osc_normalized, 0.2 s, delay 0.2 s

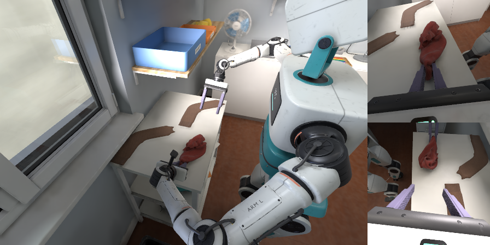R 410 -257 901, 10 57 -82, 99 -17 0, 90. L 460 86 797, -3 -74 -67, -100 3 1, 22. Base. Camera 254 578 1545, 27 -70 -66, -94 -34 -2

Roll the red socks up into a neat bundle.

[0.000, 0.000, 0.000, 0.000, 0.000, 0.000, -0.41, -0.004, -0.001, 0.000, -0.004, -0.002, 0.001, 0.93, 0.000, 0.000, 0.000]
